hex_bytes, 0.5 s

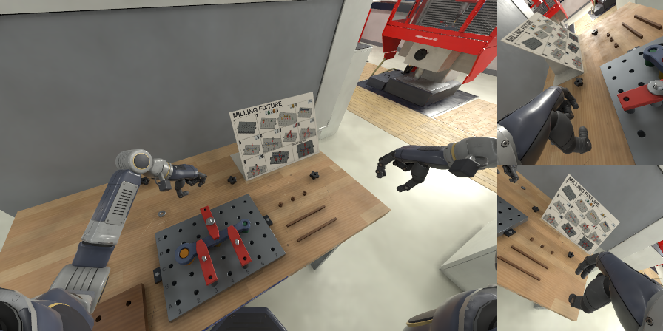R 396 389 321, 0 100 0, -44 0 90, 41, tips 15 19 124, 24 74 125, 7 75 126, -10 40 66, -21 39 60. L -204 548 402, 4 100 -5, -74 0 -67, 24, tips 16 -20 106, 16 -74 108, 6 -43 74, -10 -40 66, -22 -39 59. Base. Head 0 46. Camera 1481, 0 72 70, 100 0 0

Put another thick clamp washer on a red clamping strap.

8008008008008008009338008008008008008008008008008008008008008008002A273D9287F777E804C0C800800800800800800800800800800800800800800800800800800800800
